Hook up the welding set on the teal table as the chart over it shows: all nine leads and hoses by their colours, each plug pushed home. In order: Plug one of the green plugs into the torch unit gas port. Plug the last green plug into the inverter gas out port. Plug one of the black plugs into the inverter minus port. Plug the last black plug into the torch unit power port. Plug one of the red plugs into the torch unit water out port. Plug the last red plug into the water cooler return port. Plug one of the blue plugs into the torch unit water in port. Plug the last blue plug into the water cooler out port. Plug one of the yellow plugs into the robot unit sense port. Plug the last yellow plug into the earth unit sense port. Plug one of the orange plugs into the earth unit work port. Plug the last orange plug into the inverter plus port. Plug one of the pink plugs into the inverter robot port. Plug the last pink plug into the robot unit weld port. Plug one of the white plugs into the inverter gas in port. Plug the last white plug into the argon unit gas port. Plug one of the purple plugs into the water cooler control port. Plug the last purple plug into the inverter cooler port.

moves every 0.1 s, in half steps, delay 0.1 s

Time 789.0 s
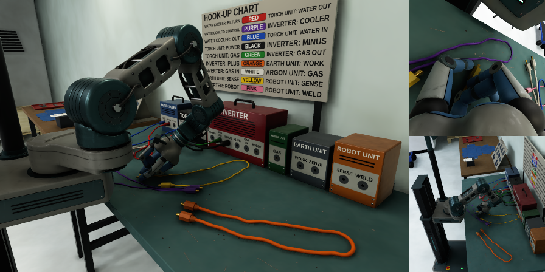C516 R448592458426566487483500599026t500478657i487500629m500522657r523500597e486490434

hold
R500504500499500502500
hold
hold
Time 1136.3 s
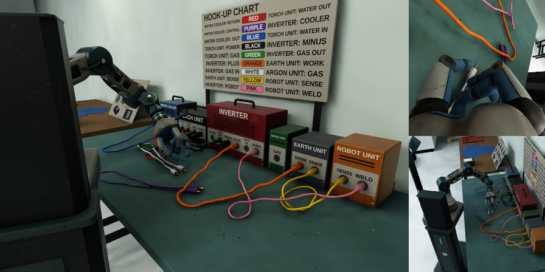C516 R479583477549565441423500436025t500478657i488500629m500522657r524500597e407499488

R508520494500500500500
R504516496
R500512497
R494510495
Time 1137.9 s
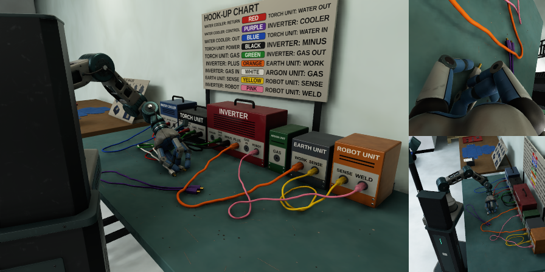C516 R479592474548565441423500436026t500478657i488500629m500523658r524500597e408504487

hold
hold
hold
R501504499
R501506499
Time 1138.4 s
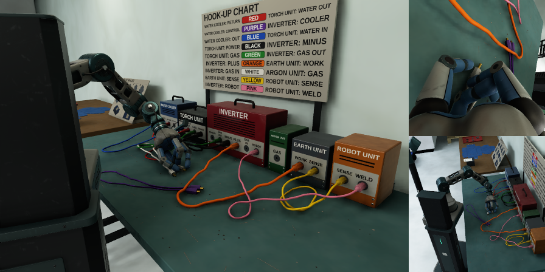C516 R479592474549565441423500436025t500478657i488500629m500522658r524500597e408504487

hold
Rm500501500
hold
Rm500502500
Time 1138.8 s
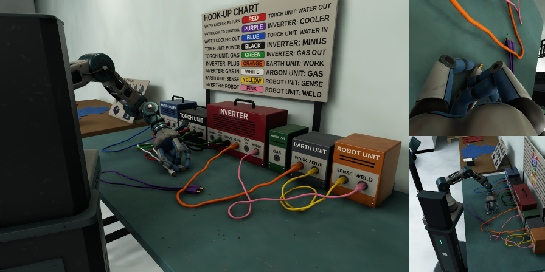C516 R479592474548565442423500436025t500478657i488500628m500522657r524500597e408504487

R500504500501500501500
R501508499504500504500m500502500
R503506497507500507500m500502500
R501500499
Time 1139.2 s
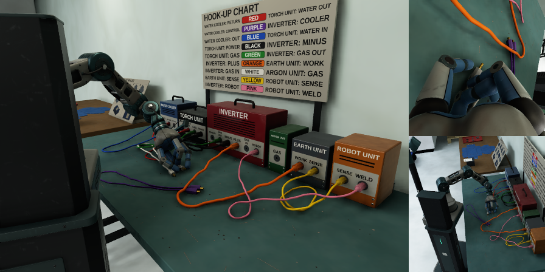C516 R479592474547567443423500436026t500478657i488500628m500522657r524500597e408503487

R501504499m500501501
R500500500m500499501
R500500500m500498501
Rm500498500
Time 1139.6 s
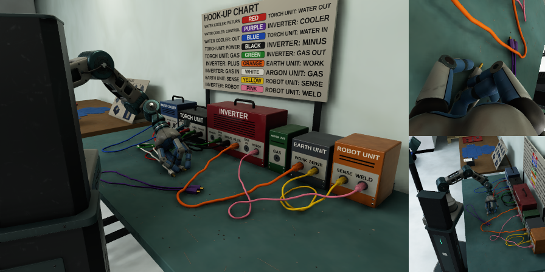C516 R479592474546569444423500436026t500478657i488500629m500523658r524500597e409502485

hold
R500502500m500500499
R500504500
hold
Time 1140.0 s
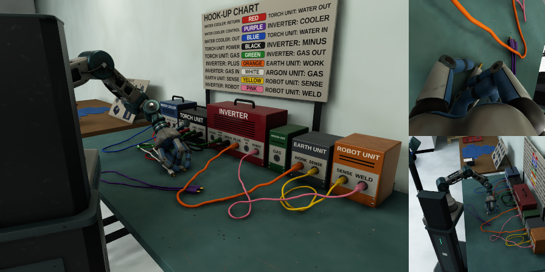C516 R479592474546569444423500436025t500478657i488500628m500522657r524500597e409502485

R500504500
hold
hold
hold
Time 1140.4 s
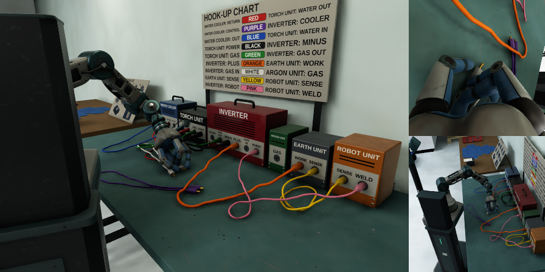C516 R479592474546569444423500436025t500478657i488500628m500522657r524500597e409502485

hold
R500502500
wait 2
R501500499504500504500
R501498499507500507500
R501498499506500505500
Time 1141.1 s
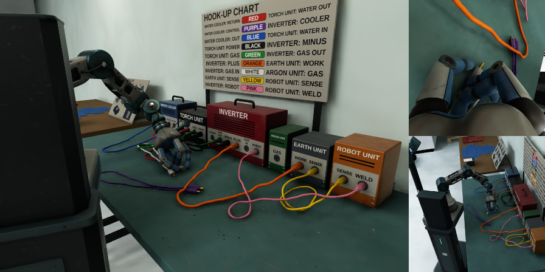C516 R479592474545572446423500436025t500478657i488500629m500522657r524500597e409500484

hold
hold
hold
hold
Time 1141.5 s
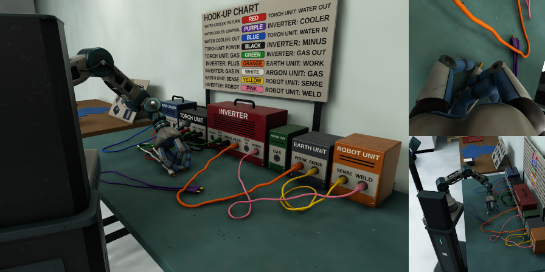C516 R479592474544573447423500436025t500478657i488500629m500522657r524500597e409500483

hold
R501502499
hold
hold
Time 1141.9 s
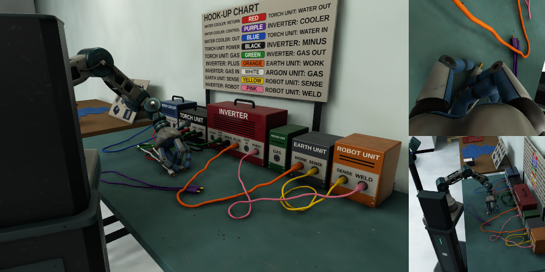C516 R479592474544572447423500436025t500478657i488500629m500522657r524500597e409500483

hold
Rt500507501m500491498
hold
Rt500506501m500491497
Rm500491497
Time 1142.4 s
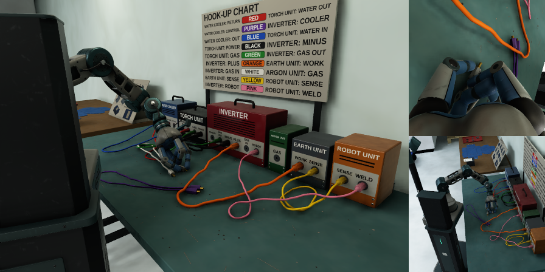C516 R479592474544572447423500436014t500483659i488500629m500516656r524500597e409499483

Rm500490496
R499504499m500491496
Rm500493496
Rt500503499m500493497
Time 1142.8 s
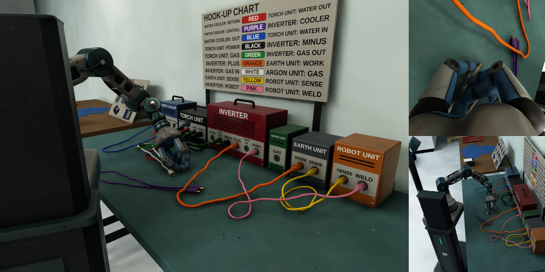C516 R479592474544572447423501436012t500482660i488500629m500513655r524500597e409499483

Rm500494497
hold
hold
Rt500514495m500489495
Rt500517492
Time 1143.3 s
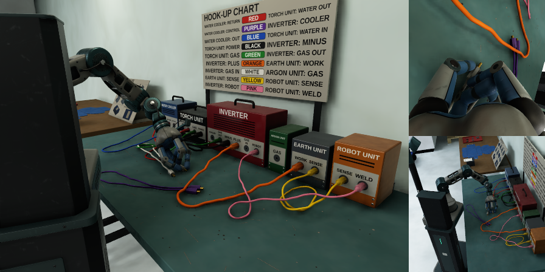C516 R479592474544572447423501436012t500483660i488500629m500513656r524500597e409499483

Rt500519490
Rt500517490
Rt500515491
Rt500513492
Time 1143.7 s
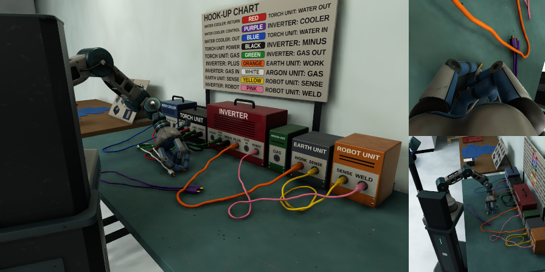C516 R479592474544572447423500436011t500487658i488500629m500517657r524500597e409500483

Rt500511492
Rt500509493
Rt500508494m500487494
hold
